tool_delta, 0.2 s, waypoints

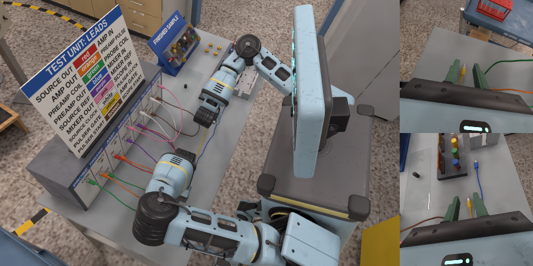R 153 964 771, 24 70 68, 94 0 -33, 32. L -22 961 297, -25 70 -68, -94 0 34, 32. Base. Camera 1895, 9 82 56, 99 -10 0

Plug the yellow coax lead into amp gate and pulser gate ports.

R498500503500500500500 L497500502500500500500 B500500500
